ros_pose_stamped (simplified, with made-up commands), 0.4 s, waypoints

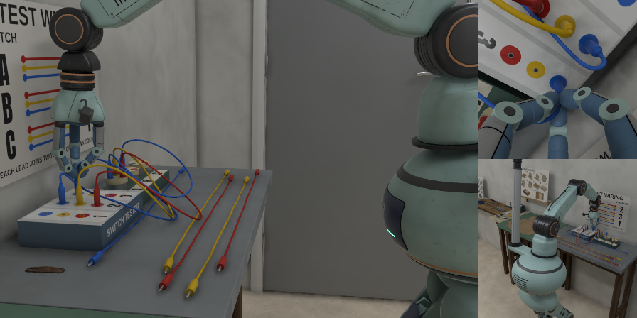R 637 51 91, 6 0 -100, 100 8 6, 0, tips 0 -5 147, 9 5 147, -6 4 148. Base. Camera 224 885 308, 13 -97 -22, -99 -14 0
pose: {position: {x: 0.6374, y: 0.0508, z: 0.0908}, orientation: {x: 0.680, y: 0.733, z: 0.022, w: 0.021}}
gripper: {position: 0.0000}
thumb: {thumb_x: 0.0000, thumb_y: -0.0049, thumb_z: 0.1471}
index: {index_x: 0.0094, index_y: 0.0055, index_z: 0.1465}
middle: {middle_x: -0.0056, middle_y: 0.0045, middle_z: 0.1478}
base: {forward: 0.0000, left: 0.0000, turn_left: 0.000}

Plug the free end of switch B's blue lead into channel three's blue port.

pose: {position: {x: 0.6367, y: 0.0507, z: 0.0869}, orientation: {x: 0.679, y: 0.733, z: 0.019, w: 0.019}}
thumb: {thumb_x: 0.0000, thumb_y: -0.0030, thumb_z: 0.1447}
index: {index_x: 0.0054, index_y: 0.0030, index_z: 0.1441}
middle: {middle_x: -0.0007, middle_y: 0.0005, middle_z: 0.1439}
base: {forward: -0.0006, left: 0.0002, turn_left: 0.000}
